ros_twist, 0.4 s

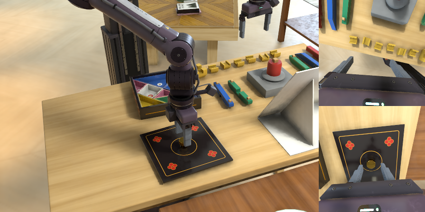R 551 -74 840, 0 0 -100, 99 -11 0, 52. L 204 449 904, 0 0 -100, 0 -100 0, 110. Base. Camera 1267 -450 1557, -74 32 -60, 44 90 -7

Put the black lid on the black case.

right_twist: {linear: {x: -0.002, y: 0.003, z: -0.008}, angular: {x: 0.00, y: 0.00, z: 0.00}}
right_gripper: {position: 0.052}
left_twist: {linear: {x: 0.000, y: 0.000, z: 0.000}, angular: {x: 0.00, y: 0.00, z: 0.00}}
left_gripper: {position: 0.110}
cmd_vel: {linear: {x: 0.000, y: 0.000}, angular: {z: 0.000}}
